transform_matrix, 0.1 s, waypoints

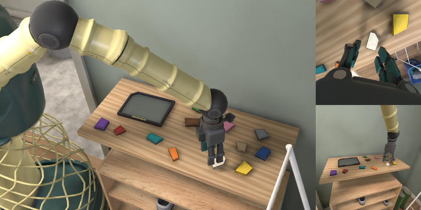R 859 -261 61, -1 0 -100, 34 -94 0, 50. Base. Camera 840 -1040 1076, -12 70 -71, 99 8 -10
matrix: 0.939 0.344 -0.008 0.859 0.344 -0.939 0.002 -0.261 -0.007 -0.005 -1.000 0.061; gripper: 0.050
base: 0.000 0.000 0.000

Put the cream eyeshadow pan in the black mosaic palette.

matrix: 0.941 0.339 -0.003 0.877 0.339 -0.941 0.003 -0.266 -0.002 -0.004 -1.000 0.052; gripper: 0.049
